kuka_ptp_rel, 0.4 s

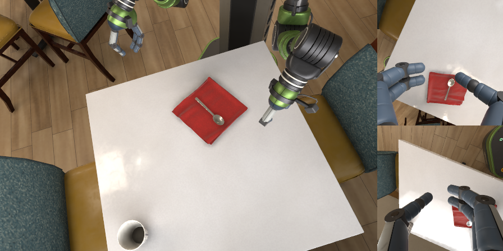R joints -13 9 136 -23 -95 -158, 518 -171 202, 26 0 -97, -91 34 -24, 26, tips 0 -22 146, 12 21 147, -12 21 147. L joints 21 17 124 23 -106 158, 515 341 178, 0 0 -100, 97 -25 0, 46, tips 0 32 129, 12 -31 131, -12 -31 131. Torso joints 522. Camera 886 342 879, -29 -27 -92, -48 87 -10

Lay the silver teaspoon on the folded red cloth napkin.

END
